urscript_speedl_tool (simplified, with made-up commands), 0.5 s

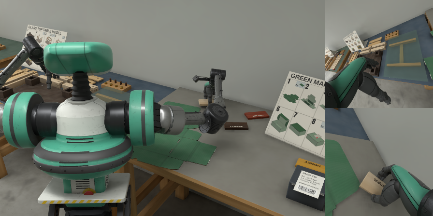R 228 794 1527, 0 100 1, -7 -1 100, 49, tips 14 13 124, 24 77 125, 6 76 125, -10 40 59, -21 40 54. L -498 578 1326, 0 100 0, 0 0 -100, 96, tips 15 12 123, 21 -106 124, 4 -106 125, -13 -107 122, -28 -104 102. Base. Camera 1629, -1 48 88, 100 2 0

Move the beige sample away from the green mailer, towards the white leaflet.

right: speedl(in_tool([-0.051, -0.208, -0.042, 0.01, 0.00, 0.04]), a=5)
right: rq_move(165)
right: set_thumb([0.000, 0.000, 0.000])
right: set_index([0.000, 0.000, 0.000])
right: set_middle([0.000, 0.000, 0.000])
right: set_ring([-0.002, 0.004, -0.004])
right: set_little([-0.001, 0.002, -0.005])
left: speedl(in_tool([0.000, 0.000, 0.000, 0.00, 0.00, 0.00]), a=5)
left: rq_move(0)
left: set_thumb([0.000, 0.000, 0.000])
left: set_index([0.000, 0.000, 0.000])
left: set_middle([0.000, 0.000, 0.000])
left: set_ring([0.000, 0.000, 0.000])
left: set_little([0.000, 0.000, 0.000])
set_base([0.000, 0.000, 0.000])
